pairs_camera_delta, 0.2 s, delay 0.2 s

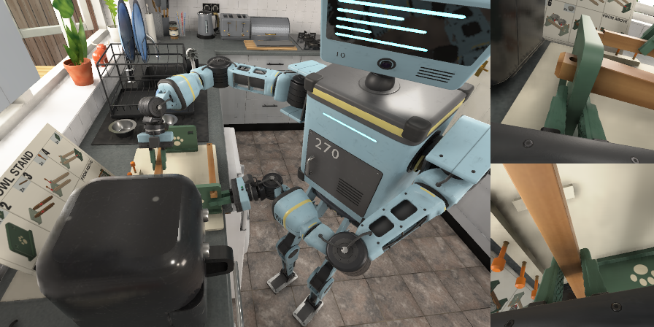R -307 11 913, 2 96 27, 99 -6 14, 22. L -110 123 854, -98 22 -1, -15 -65 75, 14. Base. Camera 708, 5 -76 -65

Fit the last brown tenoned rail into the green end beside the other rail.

R: position x=+61 y=-9 z=+3 rotation rx=-0.2 ry=+0.4 rz=-0.4 grip=-22 | L: position x=+0 y=+0 z=+0 rotation rx=+0.1 ry=+0.0 rz=+0.1 grip=-13 | base forward=+0 left=+0 turn_left=+0.0
